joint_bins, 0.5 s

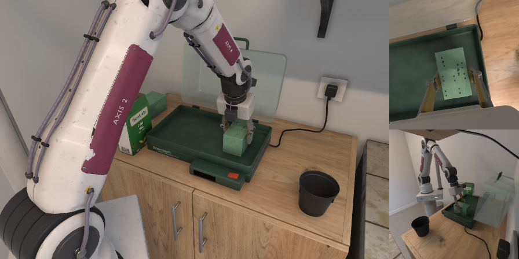R joints -35 34 102 7 26 -16, 502 355 78, 22 22 -95, 71 -70 0, 65. Camera 154 -317 612, 23 79 -56, 96 -30 -2

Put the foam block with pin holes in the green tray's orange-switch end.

128 128 129 128 127 128 186
